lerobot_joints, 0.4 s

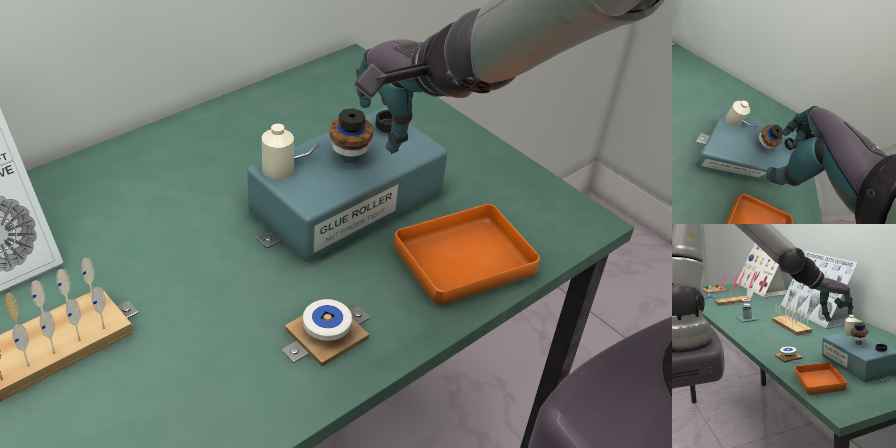R joints -58 25 -53 122 -33 -7 55, 543 70 183, 22 -2 -97, 97 -8 22, 39, tips 15 9 125, 15 82 126, 6 44 74, -10 40 66, -21 39 60. Torso joints 630. Camera -166 581 791, 63 -41 -66, -51 -86 4
{"j1.pos": -57.6, "j2.pos": 24.9, "j3.pos": -53.3, "j4.pos": 122.0, "j5.pos": -32.5, "j6.pos": -7.5, "j7.pos": 54.8, "grip.pos": 40, "thumb_x.pos": 15.3, "thumb_y.pos": 8.9, "thumb_z.pos": 124.9, "index_x.pos": 15.1, "index_y.pos": 81.6, "index_z.pos": 125.7, "middle_x.pos": 6.2, "middle_y.pos": 43.7, "middle_z.pos": 74.2, "ring_x.pos": -10.2, "ring_y.pos": 40.0, "ring_z.pos": 66.3, "little_x.pos": -21.0, "little_y.pos": 39.0, "little_z.pos": 59.7, "t1.pos": 630.0}

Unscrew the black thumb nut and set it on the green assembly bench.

{"j1.pos": -26.2, "j2.pos": 25.5, "j3.pos": -19.2, "j4.pos": 105.3, "j5.pos": -30.0, "j6.pos": 14.3, "j7.pos": 50.5, "grip.pos": 36, "thumb_x.pos": 15.4, "thumb_y.pos": 12.5, "thumb_z.pos": 124.7, "index_x.pos": 15.1, "index_y.pos": 79.8, "index_z.pos": 125.7, "middle_x.pos": 6.2, "middle_y.pos": 43.2, "middle_z.pos": 74.5, "ring_x.pos": -9.7, "ring_y.pos": 40.0, "ring_z.pos": 66.5, "little_x.pos": -21.1, "little_y.pos": 39.0, "little_z.pos": 59.5, "t1.pos": 630.0}
